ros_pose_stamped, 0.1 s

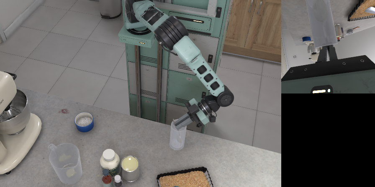R 657 195 153, 54 -68 -49, 78 63 -1, 10. Camera 1499 340 1260, -64 -23 -73, -32 95 -2
pose: {position: {x: 0.6572, y: 0.1945, z: 0.1530}, orientation: {x: 0.368, y: 0.782, z: -0.221, w: 0.452}}
gripper: {position: 0.0095}

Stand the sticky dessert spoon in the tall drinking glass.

pose: {position: {x: 0.6571, y: 0.1945, z: 0.1533}, orientation: {x: 0.368, y: 0.782, z: -0.221, w: 0.452}}
gripper: {position: 0.0245}
